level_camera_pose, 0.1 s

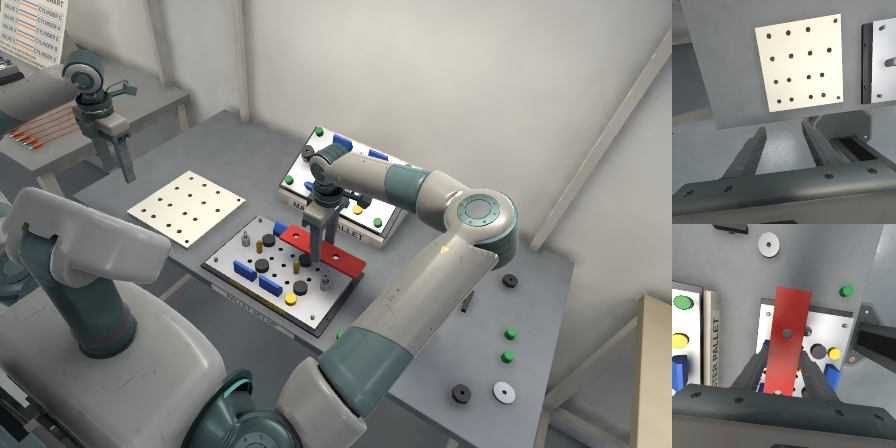R 38 757 667, 0 100 0, -52 0 -86, 56. L -485 681 817, 0 100 0, 86 0 -52, 66. Base. Camera 867, 7 71 71, 100 -9 0
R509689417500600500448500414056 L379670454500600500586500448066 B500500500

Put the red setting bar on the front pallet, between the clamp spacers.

R493690418500600500448500414046
